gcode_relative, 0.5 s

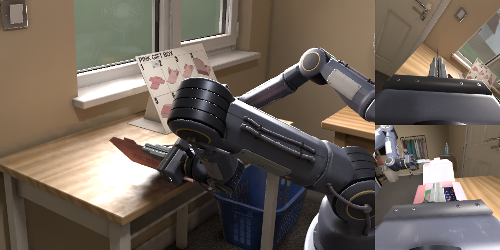R 615 -80 132, 1 100 0, 100 -1 0, 0. L 559 211 161, 100 0 0, 0 -83 56, 1. Base. Camera -176 1061 609, 56 -76 -32, -80 -60 3

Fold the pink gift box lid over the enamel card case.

T1 G91 G1 X0.0 Y-0.3 Z0.0 A0.0 B0.0 C0.0 S3.2
T2 G91 G1 X-0.2 Y-56.5 Z25.7 A18.3 B0.0 C0.2 S3.0
